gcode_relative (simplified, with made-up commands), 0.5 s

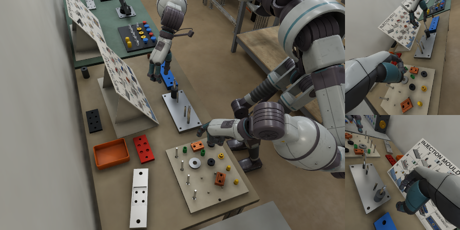R 647 55 125, -1 2 -100, 73 69 1, 42, tips 21 27 153, 34 89 155, 9 89 154. L 508 486 141, 0 0 -100, -82 57 0, 0, tips 44 -96 117, 40 -137 149, 8 -50 80. Base. Camera 756 941 885, -12 -64 -76, -98 18 0

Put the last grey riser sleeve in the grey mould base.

T1 G91 G1 X86.1 Y-48.3 Z67.0 A-0.4 B-0.1 C-5.7 S42.2
